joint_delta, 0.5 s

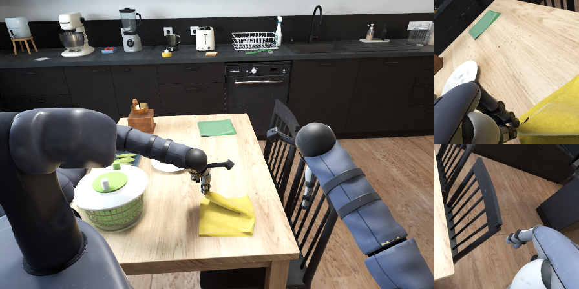R joints 88 37 -62 101 -119 98 -125, 583 -153 1023, 0 0 -100, 100 0 0, 96, tips 15 -12 123, 24 105 124, 6 106 125, -10 40 66, -21 39 60. L joints 96 43 -109 102 54 -83 105, 590 246 825, 1 1 -100, -78 -63 -1, 0, tips 14 -41 125, 24 -50 126, 5 -47 126, -10 -41 57, -22 -41 51. Torso joints 577. Camera -8 -354 1488, 65 58 -49, 66 -75 -1

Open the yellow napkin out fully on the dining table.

Rt500500500i500500500m499500500r500500500l500500500 L516496495500514497498500t502483494i497509497m500507496r500499500l501500500
